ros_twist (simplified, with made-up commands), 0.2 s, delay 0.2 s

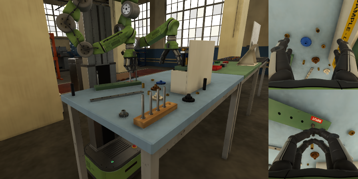R 214 48 965, 1 1 -100, 0 100 1, 0, tips 19 -3 145, 18 4 143, -18 5 146, -18 -5 146. L 406 261 1009, 0 0 -100, 100 0 0, 126, tips 18 74 147, 18 -74 147, -18 -74 147, -18 74 147. Base. Camera 965 -683 1118, -68 68 -27, 72 70 -3

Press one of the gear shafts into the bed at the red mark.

right_twist: {linear: {x: 0.031, y: -0.003, z: 0.018}, angular: {x: -0.02, y: 0.01, z: 0.01}}
right_gripper: {position: 0.000}
right_thumb: {thumb_x: 0.000, thumb_y: 0.000, thumb_z: 0.000}
right_index: {index_x: 0.000, index_y: 0.000, index_z: 0.000}
right_middle: {middle_x: 0.000, middle_y: 0.000, middle_z: 0.000}
right_ring: {ring_x: 0.000, ring_y: 0.000, ring_z: 0.000}
left_twist: {linear: {x: 0.000, y: 0.000, z: 0.000}, angular: {x: 0.00, y: 0.00, z: 0.00}}
left_gripper: {position: 0.126}
left_thumb: {thumb_x: 0.000, thumb_y: 0.000, thumb_z: 0.000}
left_index: {index_x: 0.000, index_y: 0.000, index_z: 0.000}
left_middle: {middle_x: 0.000, middle_y: 0.000, middle_z: 0.000}
left_ring: {ring_x: 0.000, ring_y: 0.000, ring_z: 0.000}
cmd_vel: {linear: {x: 0.000, y: 0.000}, angular: {z: 0.00}}
